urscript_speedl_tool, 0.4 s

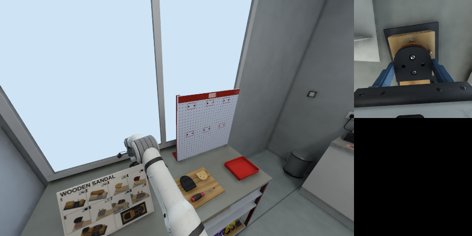R -321 731 668, 0 100 0, -57 0 82, 76. Base. Camera 843, 0 43 90, 100 0 0

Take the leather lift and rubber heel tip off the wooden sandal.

speedl(in_tool([-0.001, 0.001, -0.013, 0.00, 0.00, 0.00]), a=5)
rq_move(103)
set_base([0.000, 0.000, 0.000])
